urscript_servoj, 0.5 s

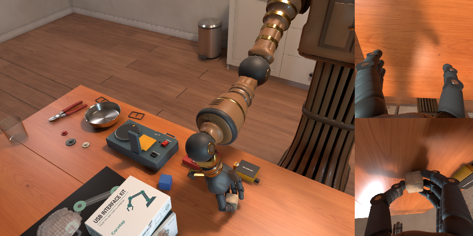R joints 52 -2 36 -160 97 -13, 673 -135 30, -17 36 -92, -96 -27 7, 31, tips 0 -23 144, 23 24 146, 0 25 146, -23 17 145. L joints 49 0 55 0 -103 90, 699 237 83, 0 0 -100, 0 -100 0, 126, tips 0 76 145, 23 -74 147, 0 -74 147, -23 -74 147. Torso joints 722. Camera 1162 67 783, -61 -47 -64, -57 82 -6
servoj([0.9049, -0.0284, 0.6320, -2.7870, 1.6990, -0.2221]) # right
rq_move(192) # right
set_thumb([0.000, -0.023, 0.144]) # right
set_index([0.023, 0.024, 0.146]) # right
set_middle([0.000, 0.025, 0.146]) # right
set_ring([-0.023, 0.017, 0.145]) # right
servoj([0.8469, 0.0010, 0.9517, 0.0008, -1.7989, 1.5706]) # left
rq_move(0) # left
set_thumb([0.000, 0.076, 0.145]) # left
set_index([0.023, -0.074, 0.147]) # left
set_middle([0.000, -0.074, 0.147]) # left
set_ring([-0.023, -0.074, 0.147]) # left
set_torso([0.722])

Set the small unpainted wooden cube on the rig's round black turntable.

servoj([0.7923, 0.1137, 0.9800, -2.6647, 1.8986, -0.0853]) # right
rq_move(222) # right
set_thumb([0.000, -0.012, 0.140]) # right
set_index([0.023, 0.016, 0.144]) # right
set_middle([0.000, 0.015, 0.144]) # right
set_ring([-0.023, 0.016, 0.144]) # right
servoj([0.8463, 0.0012, 0.9525, 0.0011, -1.7991, 1.5705]) # left
